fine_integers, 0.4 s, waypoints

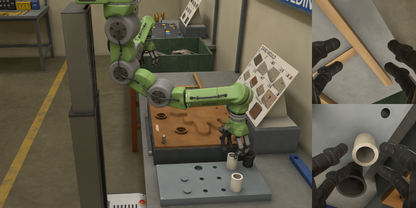R 513 -341 117, 0 0 -100, -50 86 0, 41, tips 19 -28 147, 18 28 147, -18 28 146, -18 -28 146. L 206 551 192, 0 0 -100, -80 59 0, 63, tips 18 39 146, 18 -40 146, -18 -39 146, -18 39 147. Base. Camera 116 -1481 891, 6 90 -43, 100 -7 0
51278,-34076,11678,8183,-30312,-28,4068,1857,-2833,14673,1842,2835,14691,-1842,2775,14604,-1842,-2840,14645,20595,55083,19201,-14148,28044,44,6271,1811,3893,14643,1842,-3978,14650,-1842,-3932,14648,-1842,3918,14665,0,0,0

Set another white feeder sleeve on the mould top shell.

51239,-33874,8616,8191,-30318,-3,4077,1861,-2832,14677,1842,2828,14697,-1842,2806,14611,-1842,-2862,14651,20636,55061,19203,-14147,28046,46,6307,1807,3908,14644,1842,-4033,14649,-1842,-3975,14651,-1842,4012,14662,0,-7,-1
